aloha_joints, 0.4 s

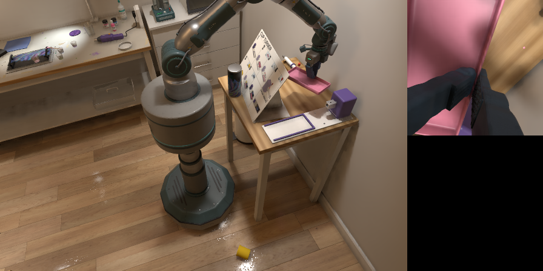R joints 13 47 84 0 49 58, 652 -139 998, 0 0 -100, 95 33 0, 2. Torso joints 286. Base. Camera -141 -995 1843, 16 64 -75, 93 -34 -10
[0.221, 0.813, 1.466, 0.000, 0.857, 1.018, 0.02, 0.286, 0.000, 0.000, 0.000]

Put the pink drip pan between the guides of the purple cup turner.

[0.267, 0.815, 1.439, -0.002, 0.884, 1.229, 0.00, 0.286, 0.000, 0.000, 0.000]
